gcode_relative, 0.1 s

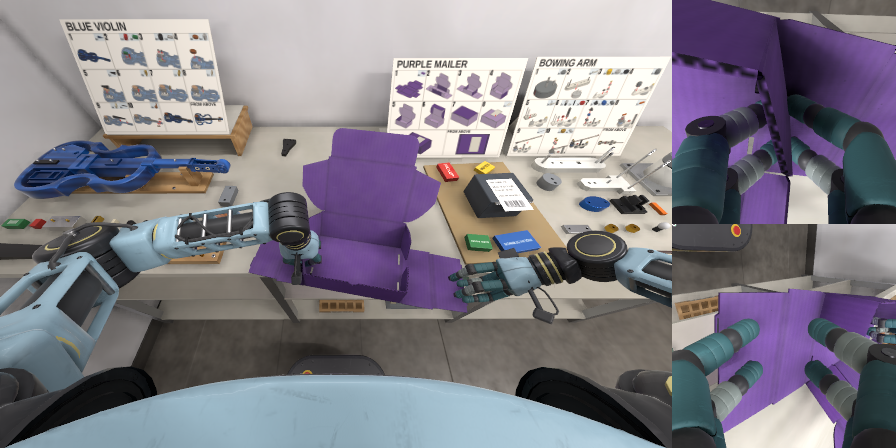R 292 -282 47, -2 74 -67, -2 67 74, 34, tips 19 -25 131, 19 25 131, -19 25 131, -19 -25 131. L 385 80 20, 17 1 -98, -2 100 0, 0, tips 19 8 129, 19 -6 129, -19 -4 129, -19 7 130. Base. Head 0 55. Camera 122 -1 540, 57 0 -82, 0 -100 0

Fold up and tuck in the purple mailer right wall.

T1 G91 G1 X7.4 Y2.1 Z12.5 A-2.3 B0.0 C-0.4 S37.1
T1 M100 (thumb) 0.0 -1.1 0.0
T1 M100 (index) 0.0 1.1 0.0
T1 M100 (middle) 0.0 1.2 0.0
T1 M100 (ring) 0.0 -1.1 0.0
T2 G91 G1 X0.3 Y-2.1 Z3.8 A0.3 B1.4 C-1.5 S0.0
T2 M100 (thumb) 0.0 3.1 0.1
T2 M100 (index) 0.0 -1.1 0.0
T2 M100 (middle) 0.0 -2.2 -0.9
T2 M100 (ring) 0.0 1.1 0.1
